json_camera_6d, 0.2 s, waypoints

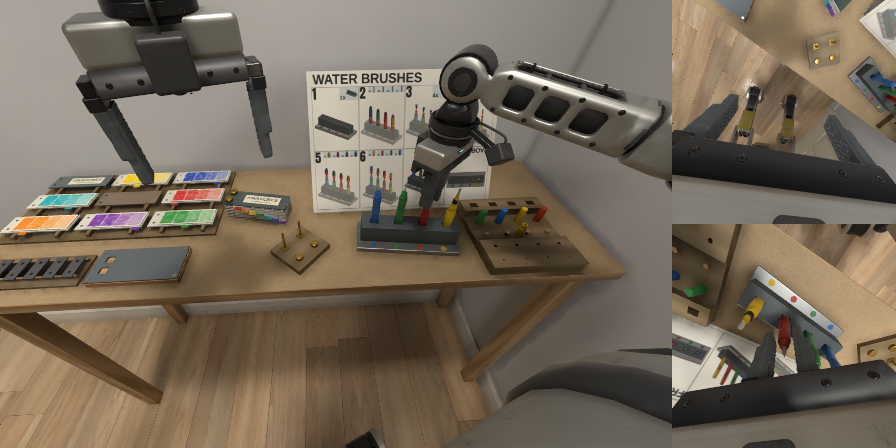R 175 -49 513, 0 71 71, -71 50 -50, 22. L -135 -71 291, 0 71 71, 91 -29 29, 110. Camera 447, 0 -71 -71
{"right": {"position": [0.175, -0.049, 0.513], "rotation": [0.708, 0.498, -0.500, -0.706, 0.499, -0.503], "gripper": 0.022}, "left": {"position": [-0.135, -0.071, 0.291], "rotation": [-0.410, -0.644, 0.646, 0.912, -0.290, 0.290], "gripper": 0.110}}

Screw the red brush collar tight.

{"right": {"position": [0.175, -0.049, 0.513], "rotation": [0.708, 0.499, -0.501, -0.707, 0.498, -0.502], "gripper": 0.000}, "left": {"position": [-0.134, -0.071, 0.291], "rotation": [-0.411, -0.644, 0.645, 0.912, -0.290, 0.291], "gripper": 0.110}}
